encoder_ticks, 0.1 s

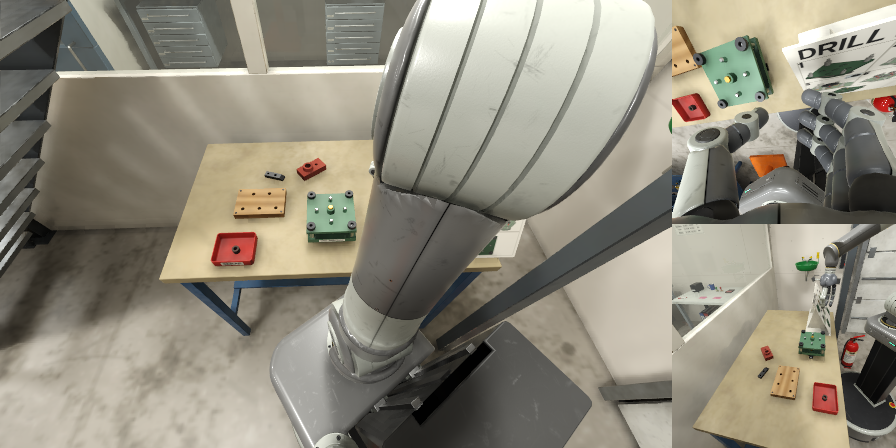R joints 15 -3 -43 124 -9 71 60, 301 -291 267, 15 12 -98, -77 -61 -19, 40, tips 0 -33 176, 30 30 178, 0 30 178, -30 31 178. Torso joints 816. Base. Head -36 55. Camera -2 114 795, 46 -34 -82, -59 -81 0
2214,2014,1564,3455,1942,2852,2727,40,0,-33,176,30,30,178,0,30,178,-30,31,178,816,0,0,2048,1638,2674

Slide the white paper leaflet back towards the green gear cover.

2233,2062,1534,3391,1946,2954,2463,40,0,-33,176,30,30,178,0,31,178,-30,31,178,816,0,0,2048,1638,2674
